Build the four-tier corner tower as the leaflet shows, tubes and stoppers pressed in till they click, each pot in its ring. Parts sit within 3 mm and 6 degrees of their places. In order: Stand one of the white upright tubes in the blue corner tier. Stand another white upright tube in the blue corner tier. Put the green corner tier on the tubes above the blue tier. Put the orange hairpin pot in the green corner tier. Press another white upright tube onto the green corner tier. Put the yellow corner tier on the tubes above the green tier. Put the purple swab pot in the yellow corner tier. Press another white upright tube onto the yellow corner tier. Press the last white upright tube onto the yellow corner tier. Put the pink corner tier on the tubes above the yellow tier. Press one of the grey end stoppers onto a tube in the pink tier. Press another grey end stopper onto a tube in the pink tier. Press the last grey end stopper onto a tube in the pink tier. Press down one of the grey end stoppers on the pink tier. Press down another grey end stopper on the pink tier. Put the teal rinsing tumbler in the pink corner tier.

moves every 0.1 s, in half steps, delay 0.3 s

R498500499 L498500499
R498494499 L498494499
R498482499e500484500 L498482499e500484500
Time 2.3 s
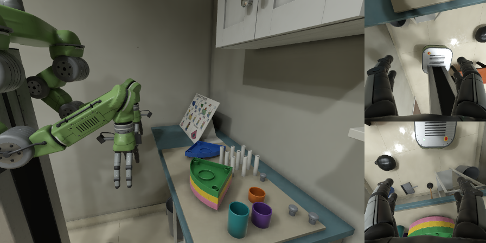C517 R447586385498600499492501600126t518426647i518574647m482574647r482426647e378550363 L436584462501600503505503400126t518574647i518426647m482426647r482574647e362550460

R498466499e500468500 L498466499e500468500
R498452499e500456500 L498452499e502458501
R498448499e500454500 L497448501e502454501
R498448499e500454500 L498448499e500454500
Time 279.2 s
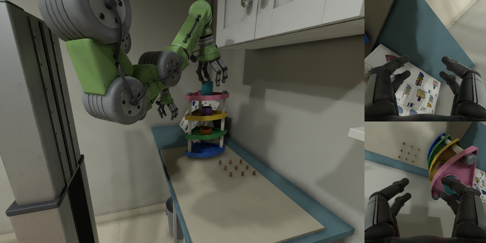C517 R530515444525594521436500577065t518459646i518540646m482541646r482459646e478501377 L471574528513598515418502557066t518541647i518459647m482459647r482541647e436546455

R515560397500488496500
R514556407501488496500
R509544424501490496500
R508528445501494498500
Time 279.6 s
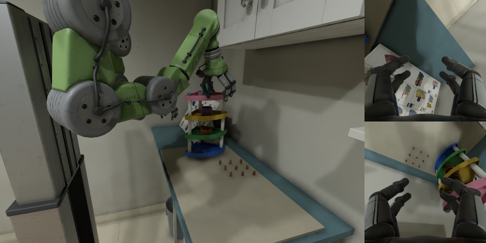C517 R533527424526593526429500570065t518459646i518540646m482541646r482459646e474517362 L471575529513598515418502557066t518541647i518459647m482459647r482541647e436546456

R504516467
R501508485498498499500
hold
hold
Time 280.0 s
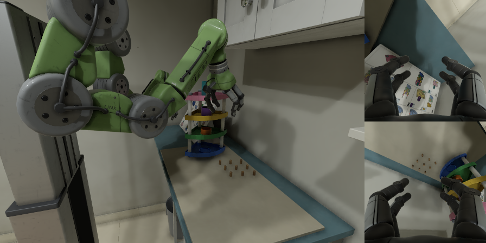C517 R535536408526592529424501565065t518459646i518540646m482541646r482459646e469526351 L471575528513598515418502557066t518541647i518459647m482459647r482541647e436546456

hold
hold
hold
hold
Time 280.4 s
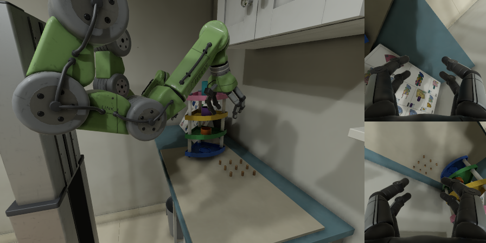C517 R536537407526592529423501564065t518459646i518540646m482541646r482459646e469526350 L471575529513598515418502557066t518541647i518459647m482459647r482541647e436546456

hold
hold
hold
hold
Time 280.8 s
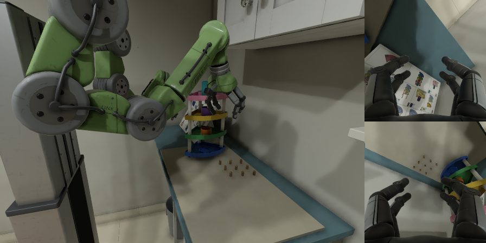C517 R535537407526592529424501564065t518459646i518540646m482541646r482459646e469526350 L471575528513598515418502557066t518541647i518459647m482459647r482541647e436546456

hold
hold
hold
hold
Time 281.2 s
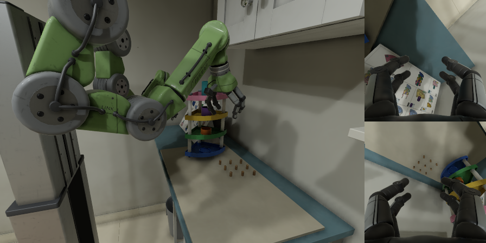C517 R535537407526592529424502564065t518459646i518540646m482541646r482459646e469526350 L471575529513598515418502557066t518541647i518459647m482459647r482541647e436546456

done
